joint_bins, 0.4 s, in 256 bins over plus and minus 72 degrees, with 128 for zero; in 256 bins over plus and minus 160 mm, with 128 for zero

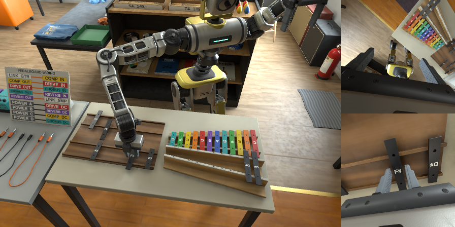R joints 57 86 -81 91 -93 65 -146, 346 -514 28, 0 0 -100, 47 88 0, 32. L joints 147 21 -106 68 -42 115 -129, 385 122 537, 0 0 -100, 0 -100 0, 110. Torso joints 442. Base. Camera 944 -542 852, -67 24 -70, 34 94 0

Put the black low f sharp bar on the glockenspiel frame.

128 128 128 128 128 129 128 1 128 128 128 128 128 128 128 255 128 128 128 128
